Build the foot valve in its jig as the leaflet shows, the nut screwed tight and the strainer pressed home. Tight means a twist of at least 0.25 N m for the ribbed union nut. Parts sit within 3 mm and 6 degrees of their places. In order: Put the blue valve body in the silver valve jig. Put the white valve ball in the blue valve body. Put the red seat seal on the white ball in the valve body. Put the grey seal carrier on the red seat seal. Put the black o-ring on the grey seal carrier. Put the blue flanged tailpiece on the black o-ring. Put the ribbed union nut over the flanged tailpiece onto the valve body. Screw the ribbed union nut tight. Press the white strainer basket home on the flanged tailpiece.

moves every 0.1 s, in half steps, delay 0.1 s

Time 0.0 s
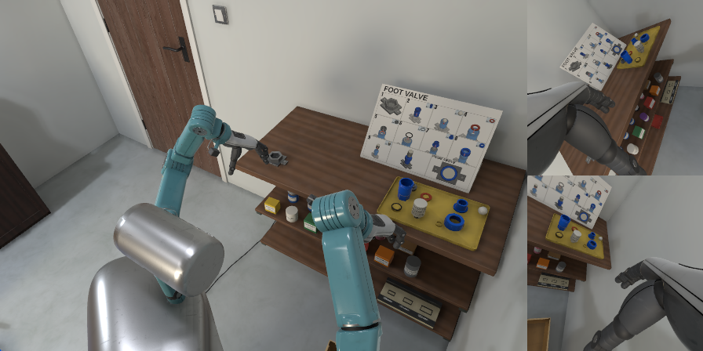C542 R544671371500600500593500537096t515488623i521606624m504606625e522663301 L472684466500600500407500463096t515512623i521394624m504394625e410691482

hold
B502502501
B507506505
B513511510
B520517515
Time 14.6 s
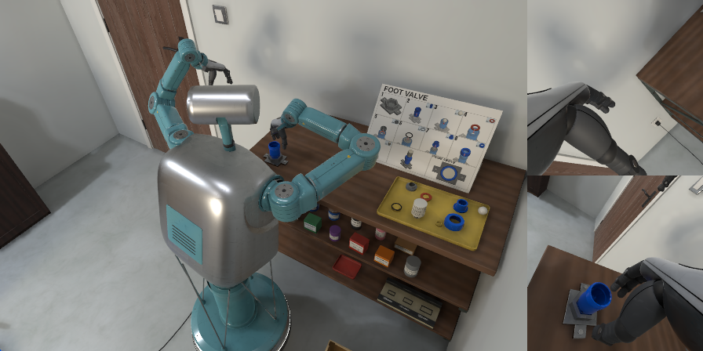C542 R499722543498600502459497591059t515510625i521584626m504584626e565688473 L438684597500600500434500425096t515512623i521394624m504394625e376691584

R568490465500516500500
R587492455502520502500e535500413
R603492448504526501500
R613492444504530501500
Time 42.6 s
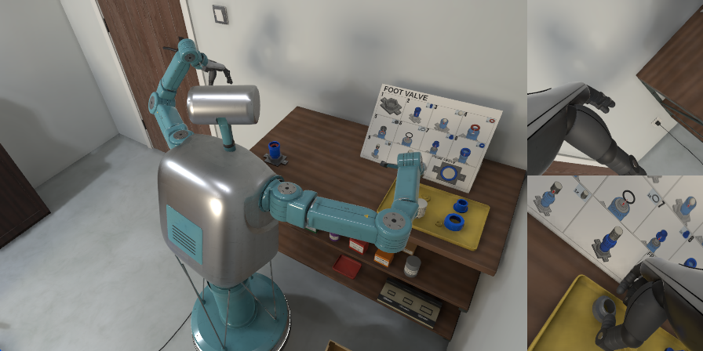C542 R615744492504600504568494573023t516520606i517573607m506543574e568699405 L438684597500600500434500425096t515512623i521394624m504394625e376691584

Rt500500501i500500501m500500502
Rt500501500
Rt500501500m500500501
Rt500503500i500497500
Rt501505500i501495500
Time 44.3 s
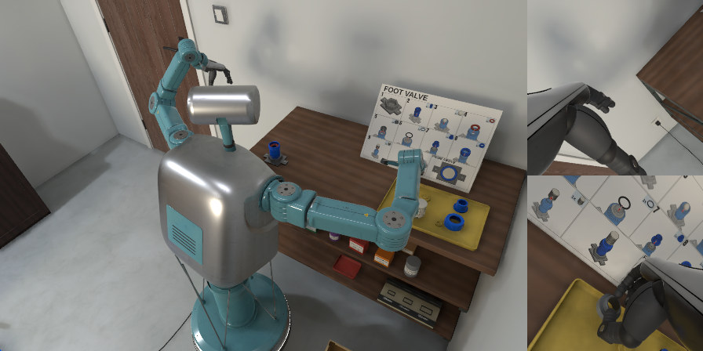C542 R615737492504600504568494573012t517527607i517564608m506544569e568697406 L438684597500600500434500425096t515512623i521394624m504394625e376691584

hold
Ri501494497m500500497
hold
R496500503m500500497
R474496512
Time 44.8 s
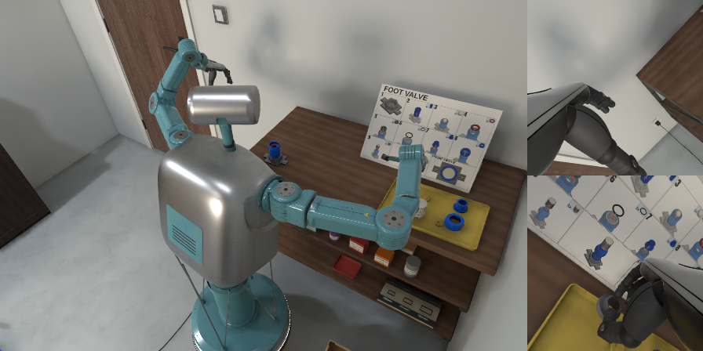C542 R615735492504600504568494573011t518528607i517564609m506544566e569697406 L438684597500600500434500425096t515512623i521394624m504394625e376691584

R446490524500498500500
R416482536500492500500m500501498
R397480544500486500500
R386480550500480502500
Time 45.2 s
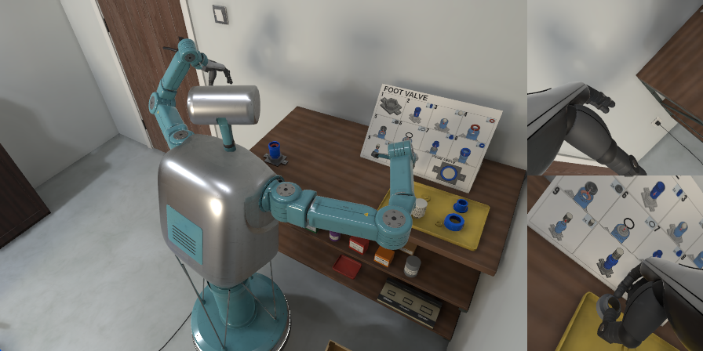C542 R602733498504600504566494575012t518528607i517564609m506544563e569696407 L438684597500600500434500425096t515512623i521394624m504394625e376691584

R382480553500476502500
R381482556500474500500e514488540
R381484556500472500500
R379486556500472502500
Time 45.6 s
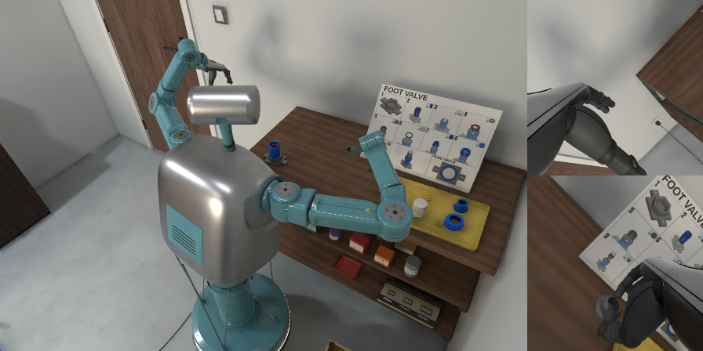C542 R577729509504600505552494585012t518528607i517564609m506545563e572694415 L438684597500600500434500425096t515512623i521394624m504394625e376691584

R379488556498472502500
R381486558500470500500
R383486557500470500500e507484593
R381488556500470502500e502482596
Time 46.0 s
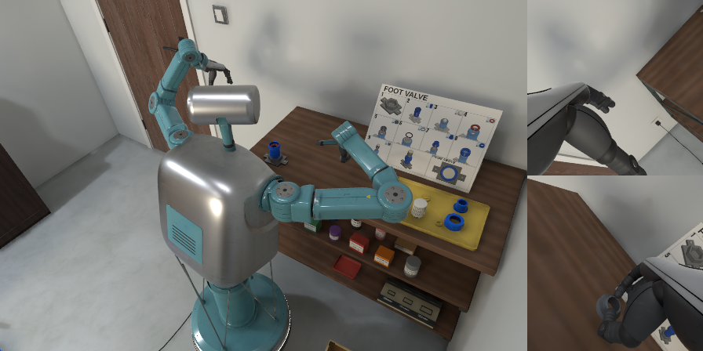C542 R555726520503600505535494593012t518528607i517564609m506545563e575693428 L438684597500600500434500425096t515512623i521394624m504394625e376691584

R379490556500470502500e495482601
R379490554500470502500
R379490554500470500500
R377490555500472502500
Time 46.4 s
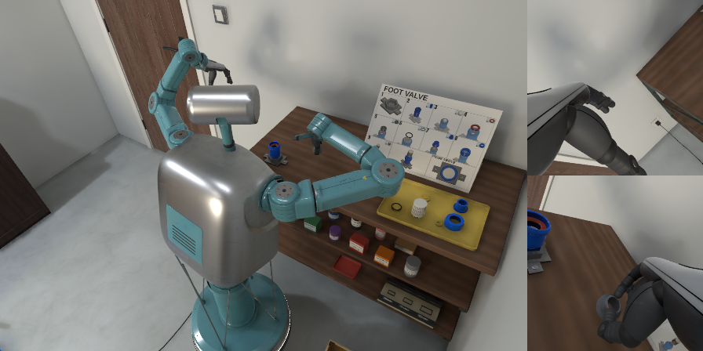C542 R530724531501600505514494599012t518528607i517564609m506545563e573689450 L438684597500600500434500425096t515512623i521394624m504394625e376691584

R377488556500476502500t499502498
R382488553502478502500t499503498
R392490549502480500500
R418502536500486500500
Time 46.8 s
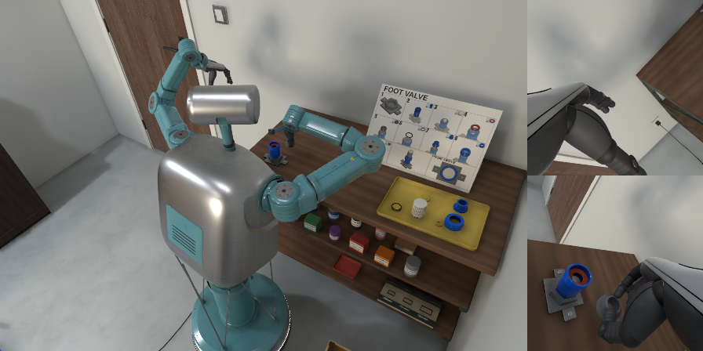C542 R504722543500600505496495600012t517528607i517564609m506545563e564686474 L438684597500600500434500425096t515512623i521394624m504394625e376691584

R446512524500492502500
R476510511502496502500t500502498
R493504504t500501499i501496498m500500502
Rm500500503
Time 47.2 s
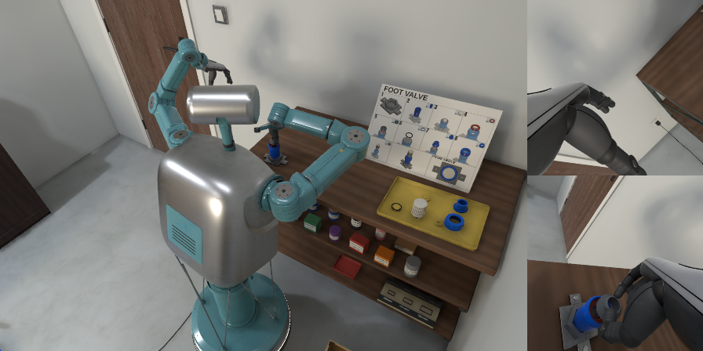C542 R491723549499600505488495599012t517528607i517564609m506545563e557686484 L438684597500600500434500425096t515512623i521394624m504394625e376691584

Rm500499504
R502500500500500502500
R502504500499500506500
R500508498498500511500
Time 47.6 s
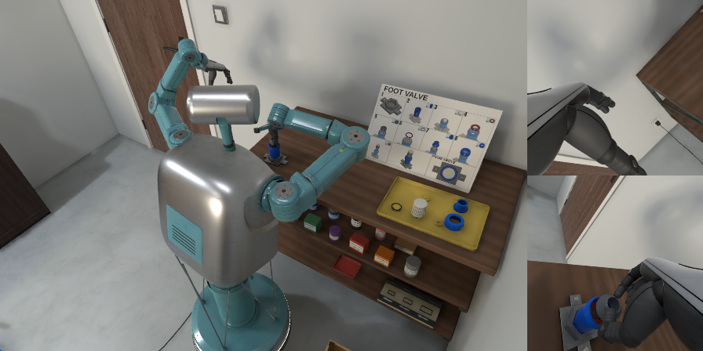C542 R491723549499600506488494599012t517528607i518564608m506544566e557686484 L438684597500600500434500425096t515512623i521394624m504394625e376691584

R500512498498500511500
R500518500500500508500
R500524500
R498526500
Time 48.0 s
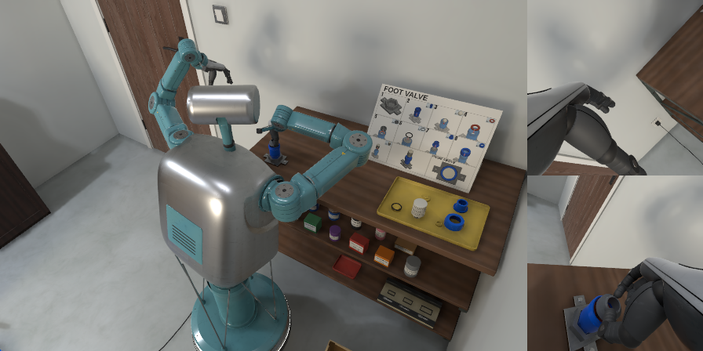C542 R491726548492600505489494599011t517528607i518564608m506544567e559690483 L438684597500600500434500425096t515512623i521394624m504394625e376691584

R498516498
hold
R500504500
Ri501495498m500500501
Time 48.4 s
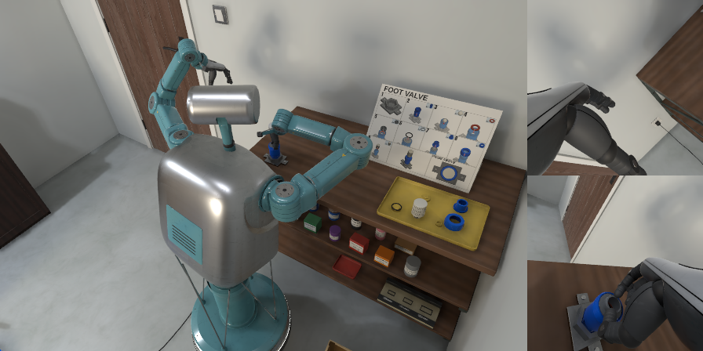C542 R490729548492599505489494599011t517528607i518564608m506544567e559692483 L438684597500600500434500425096t515512623i521394624m504394625e376691584

Ri501496498
Ri500499500m500500499
Rt500499500i500501500m500500499
Rt500498500i500501500
Rt500497500i500502500
